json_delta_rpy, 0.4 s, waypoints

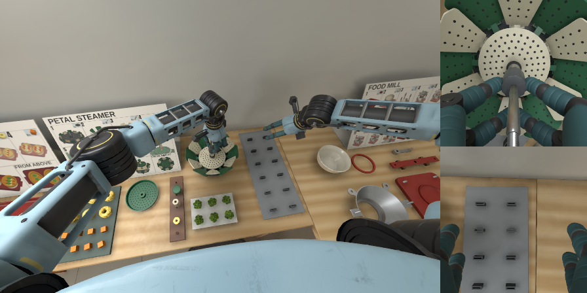R 495 -319 174, 42 2 -91, 4 -100 0, 112, tips 18 -66 131, 19 65 131, -19 65 132, -19 -65 131. L 501 -49 121, -1 0 -100, 88 48 -1, 19, tips 19 18 130, 19 -18 131, -19 -5 126, -19 6 126. Base. Head -9 57. Camera 122 -12 705, 53 -8 -84, -15 -99 0

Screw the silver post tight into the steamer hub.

{"right": {"position": {"x": -0.3, "y": -0.5, "z": 0.0}, "thumb": {"thumb_x": 0.0, "thumb_y": 0.4, "thumb_z": 0.0}, "index": {"index_x": 0.0, "index_y": 0.6, "index_z": 0.4}, "middle": {"middle_x": 0.0, "middle_y": 0.4, "middle_z": -0.1}, "ring": {"ring_x": 0.0, "ring_y": -0.5, "ring_z": 0.4}}, "left": {"position": {"x": -7.2, "y": -2.9, "z": -1.7}, "rotation": {"roll": -0.4, "pitch": -0.1, "yaw": -21.3}, "grip": 0.04, "thumb": {"thumb_x": -0.2, "thumb_y": -16.3, "thumb_z": -6.4}, "index": {"index_x": 0.0, "index_y": 26.4, "index_z": -11.9}, "middle": {"middle_x": 0.0, "middle_y": 12.4, "middle_z": -6.2}, "ring": {"ring_x": 0.0, "ring_y": -12.4, "ring_z": -6.2}}, "base": {"forward": -0.1, "left": 0.2, "turn_left": 0.0}, "head": {"pan": 0.9, "tilt": -0.4}}
